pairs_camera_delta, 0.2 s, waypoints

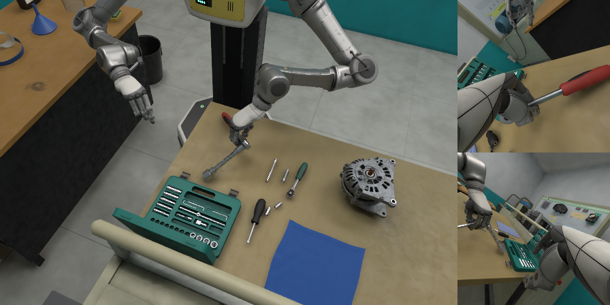R -258 -114 1128, 31 86 41, 45 25 -86, 33, tips 13 17 134, 16 85 135, 7 47 80, -11 43 71. L 45 -44 1198, 5 70 71, 92 -30 24, 0, tips 19 -50 131, 19 -59 135, 6 -55 132, -11 -61 130. Camera 993, 1 -60 -80

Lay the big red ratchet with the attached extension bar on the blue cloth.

R: position x=+0 y=+0 z=+0 rotation rx=-0.1 ry=-0.2 rz=-0.3 grip=-1 thumb thumb_x=+0 thumb_y=+0 thumb_z=+0 middle middle_x=+0 middle_y=+0 middle_z=-1 ring ring_x=+0 ring_y=+0 ring_z=+0 | L: position x=+0 y=-1 z=-1 rotation rx=+0.3 ry=-0.1 rz=+0.0 thumb thumb_x=+2 thumb_y=-23 thumb_z=-12 index index_x=+2 index_y=+21 index_z=-10 middle middle_x=+0 middle_y=+4 middle_z=-2 ring ring_x=+0 ring_y=+0 ring_z=-1
